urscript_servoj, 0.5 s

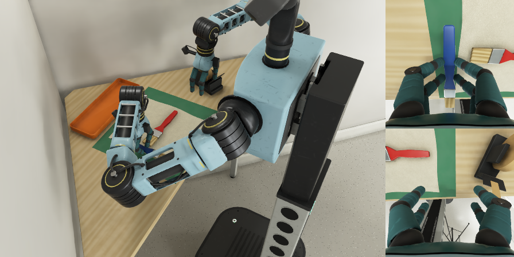R joints 76 58 -79 134 -97 94 -15, 346 -166 982, 2 0 -100, 0 -100 0, 88, tips 19 -52 131, 19 51 131, -19 51 131, -19 -52 131. L joints 55 43 -68 112 -115 96 -28, 420 149 900, 0 0 -100, 0 -100 0, 14, tips 19 14 130, 19 -16 131, -19 -16 131, -19 15 130. Torso joints 732. Base. Camera -164 804 1884, 34 -60 -72, -87 -50 0
servoj([1.3236, 1.0089, -1.3817, 2.3424, -1.6974, 1.6409, -0.2546]) # right
rq_move(55) # right
set_thumb([0.019, -0.052, 0.131]) # right
set_index([0.019, 0.051, 0.131]) # right
set_middle([-0.019, 0.051, 0.131]) # right
set_ring([-0.019, -0.052, 0.131]) # right
servoj([0.9576, 0.7562, -1.1891, 1.9498, -1.9990, 1.6726, -0.4803]) # left
rq_move(222) # left
set_thumb([0.019, 0.014, 0.130]) # left
set_index([0.019, -0.016, 0.131]) # left
set_middle([-0.019, -0.016, 0.131]) # left
set_ring([-0.019, 0.015, 0.130]) # left
set_torso([0.732])
set_base([0.000, 0.000, 0.0000])

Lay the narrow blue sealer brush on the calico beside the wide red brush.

servoj([1.2836, 1.0132, -1.4137, 2.3605, -1.7623, 1.6039, -0.2391]) # right
rq_move(130) # right
set_thumb([0.019, -0.041, 0.132]) # right
set_index([0.019, 0.036, 0.131]) # right
set_middle([-0.019, 0.036, 0.131]) # right
set_ring([-0.019, -0.036, 0.131]) # right
servoj([1.0870, 0.4775, -1.3301, 1.7872, -1.9887, 1.6581, -1.1490]) # left
rq_move(254) # left
set_thumb([0.019, 0.003, 0.126]) # left
set_index([0.019, 0.003, 0.122]) # left
set_middle([-0.019, 0.003, 0.122]) # left
set_ring([-0.019, -0.003, 0.122]) # left
